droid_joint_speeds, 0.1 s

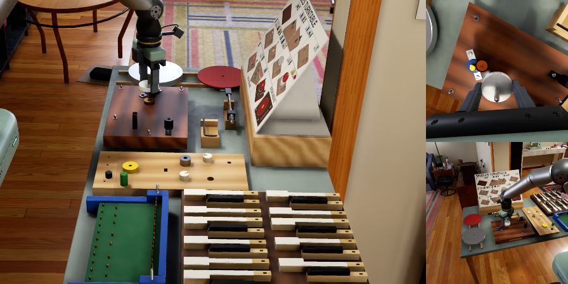R joints -53 41 -16 92 14 50 2, 459 379 867, -1 0 -100, 50 -86 0, 54. Torso joints 484. Base. Camera 542 -1275 1673, 5 86 -51, 100 -4 5

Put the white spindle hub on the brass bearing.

[0.01, 0.04, 0.01, -0.01, 0.01, -0.03, 0.00, 0.60, 0.000, 0.000, 0.000, 0.00]
